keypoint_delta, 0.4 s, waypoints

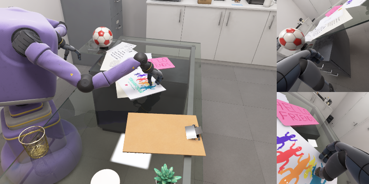R 93 641 976, 0 100 -1, 90 0 44, 24, tips 17 20 106, 26 60 106, 7 60 106. L -454 647 1279, -5 100 -3, -85 -6 -52, 83, tips 17 11 104, 26 -92 107, 7 -92 107. Camera 656, 0 59 81, 100 0 0

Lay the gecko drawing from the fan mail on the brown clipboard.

R499505500510499504484500491t500508500i500492500m500492500 L500500500
